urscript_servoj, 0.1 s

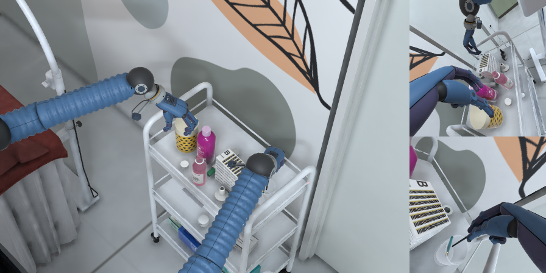R joints 47 11 -25 59 26 -55 -3, 1001 -181 849, 15 0 -99, 94 30 14, 0, tips 15 33 144, 24 47 142, 6 47 142, -9 32 67. L joints 51 25 -43 80 61 -69 -23, 869 121 929, 6 0 -100, -57 82 -3, 54, tips 15 -7 144, 24 -76 142, 6 -76 142, -9 -31 71. Torso joints 480. Camera -32 -867 2623, 44 42 -79, 70 -72 1
servoj([0.8248, 0.1993, -0.4382, 1.0366, 0.4505, -0.9600, -0.0500]) # right
rq_move(255) # right
set_thumb([0.015, 0.033, 0.144]) # right
set_index([0.024, 0.047, 0.142]) # right
set_middle([0.006, 0.047, 0.142]) # right
set_ring([-0.009, 0.032, 0.067]) # right
servoj([0.8871, 0.4379, -0.7510, 1.3902, 1.0664, -1.1965, -0.4096]) # left
rq_move(136) # left
set_thumb([0.015, -0.007, 0.144]) # left
set_index([0.024, -0.076, 0.142]) # left
set_middle([0.006, -0.076, 0.142]) # left
set_ring([-0.009, -0.031, 0.071]) # left
set_torso([0.480])

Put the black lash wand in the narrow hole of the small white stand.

servoj([0.7989, 0.2343, -0.4145, 1.1294, 0.5432, -0.9421, -0.1269]) # right
set_thumb([0.015, 0.035, 0.144]) # right
set_index([0.023, 0.046, 0.142]) # right
set_middle([0.006, 0.046, 0.141]) # right
rq_move(137) # left
set_index([0.024, -0.075, 0.142]) # left
